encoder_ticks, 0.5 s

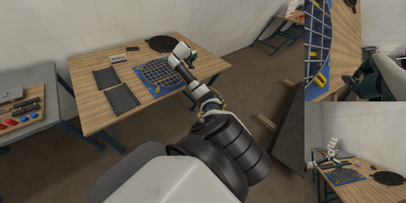R joints 20 52 88 -4 -95 26, 388 -672 120, -44 -44 -78, 64 -76 7, 0, tips 15 39 124, 16 55 125, 7 45 63, -10 43 56, -22 42 51. Torso joints 316. Base. Head -38 52. Camera 78 -51 556, 44 -38 -82, -62 -79 3
2276,2635,3045,2008,967,2338,0,15,39,124,16,55,125,7,45,63,-10,43,56,-22,42,51,316,0,0,2048,1615,2640

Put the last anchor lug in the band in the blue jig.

2274,2617,3036,1986,972,2348,0,16,46,122,18,48,123,7,45,63,-10,43,56,-21,42,51,316,0,0,2048,1615,2640
